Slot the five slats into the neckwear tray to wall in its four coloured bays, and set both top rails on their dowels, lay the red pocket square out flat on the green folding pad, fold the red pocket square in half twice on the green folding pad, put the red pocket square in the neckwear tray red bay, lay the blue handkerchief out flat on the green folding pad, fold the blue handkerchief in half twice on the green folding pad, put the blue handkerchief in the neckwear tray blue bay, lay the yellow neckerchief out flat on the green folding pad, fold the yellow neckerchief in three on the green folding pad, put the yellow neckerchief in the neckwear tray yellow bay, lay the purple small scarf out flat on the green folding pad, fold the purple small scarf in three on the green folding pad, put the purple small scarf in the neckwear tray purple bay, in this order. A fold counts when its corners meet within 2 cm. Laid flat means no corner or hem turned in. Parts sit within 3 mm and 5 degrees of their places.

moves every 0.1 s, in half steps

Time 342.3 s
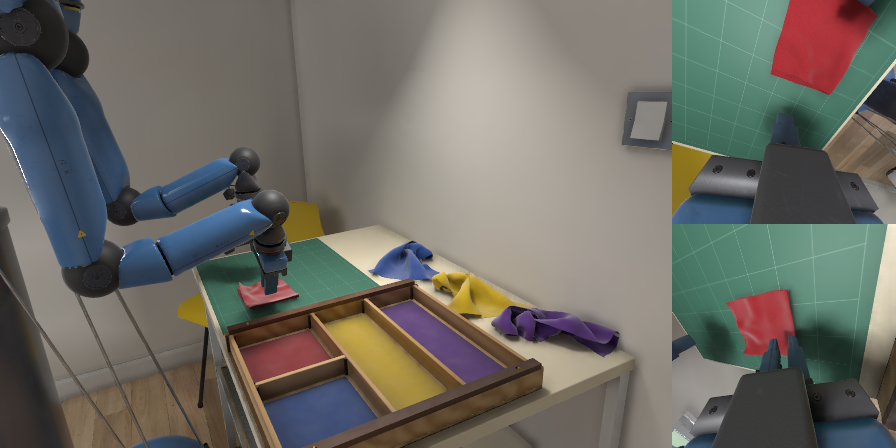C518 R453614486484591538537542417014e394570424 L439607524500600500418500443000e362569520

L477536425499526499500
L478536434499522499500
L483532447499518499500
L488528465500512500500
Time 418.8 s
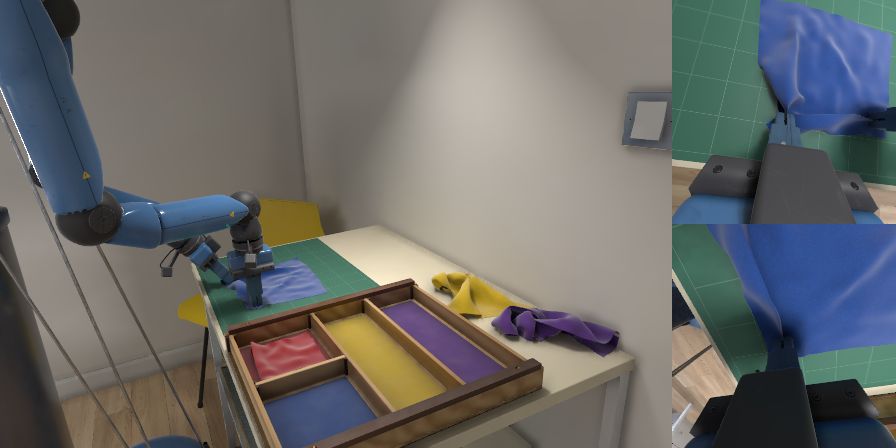C518 R444624488500600500592500540002e395549427 L423622520555581523541499409002e320545527

R500502500
R499502499500500500514 L497502500500500500514
R497502497500500500506 L493502502500500500506
R493502496500500500509 L489502503500500500510
R490502493 L489502503
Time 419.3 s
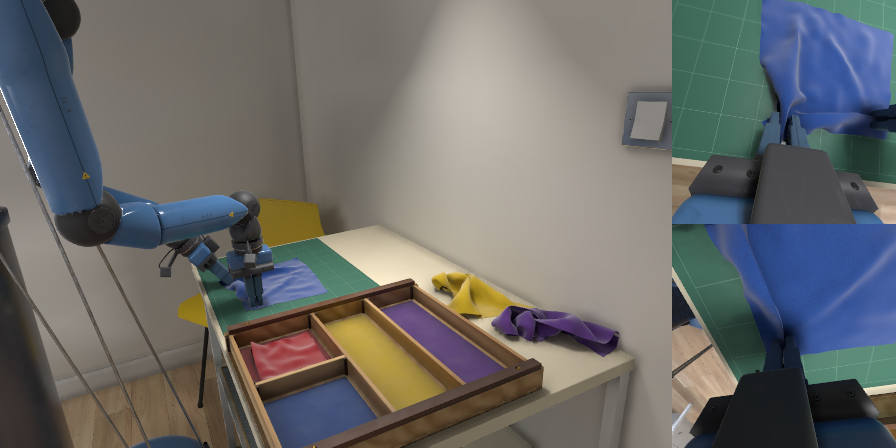C518 R444624488501600500592499540013e394549427 L422622521555580523541499409016e319545528

R490502493500500500503 L489502503
R491502495 L486502503
R491502495500500500504 L486502503499500501510
R493502493 L489502503
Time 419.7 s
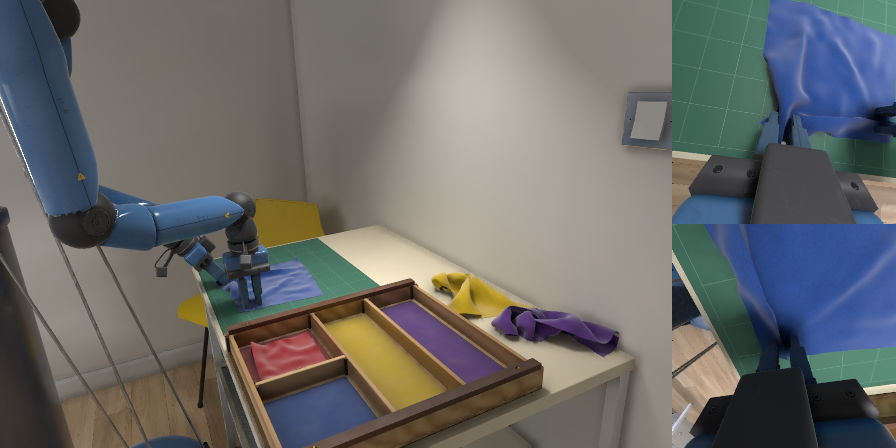C518 R442624487501600500592499540019e393549425 L420622521555580523540499409022e317544528

R493502493499502501505 L489502503500500500505
R490504493 L487502505
R490502493500500500504 L487504505500500500505
R490502493 L487502505
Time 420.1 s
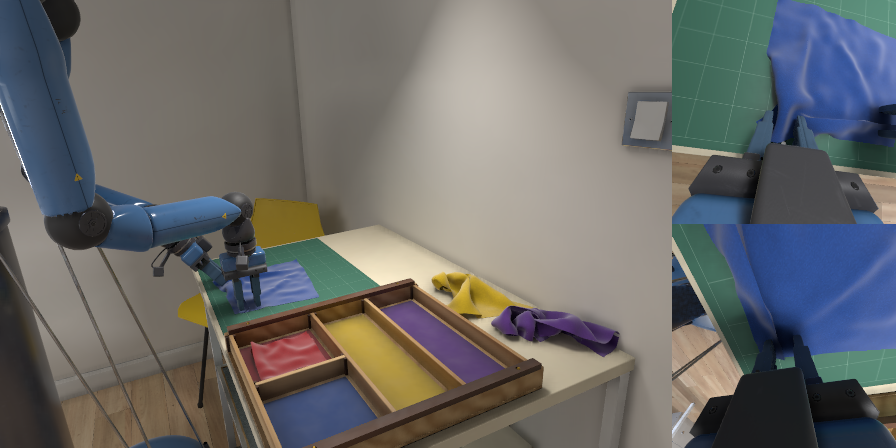C518 R440624486500600500592500539028e392549424 L418622522555580523540499408032e315543529

R491504495500500500505 L486502503499500501505
R491504495 L486502503
R491502495500500500505 L487504505500498500506
R490502493 L489504503
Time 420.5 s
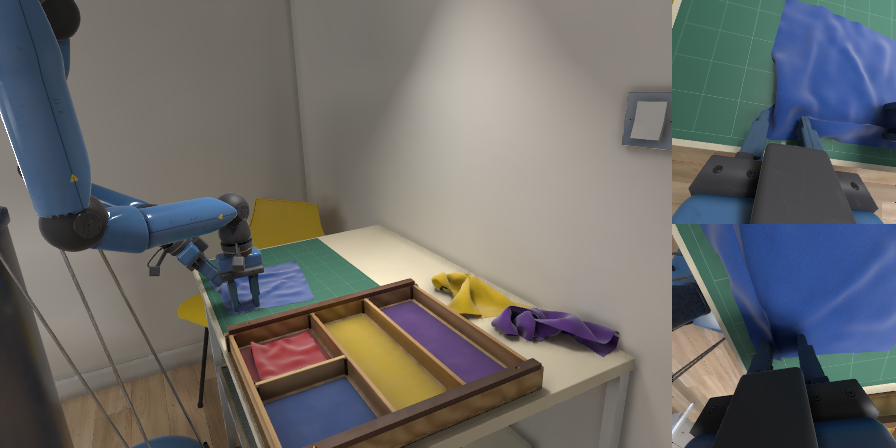C518 R438624485501600500592499540037e391549422 L415622523555580523541498409042e312542529

L489502503
R497504497
hold
L500504500
hold
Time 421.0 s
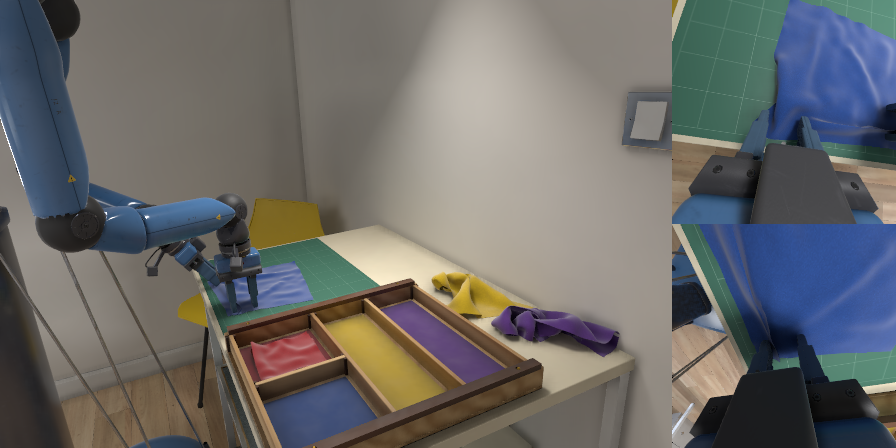C518 R438624484501600500592499540037e390549422 L413622523555580523541499409042e311542530

R497502497
hold
hold
hold
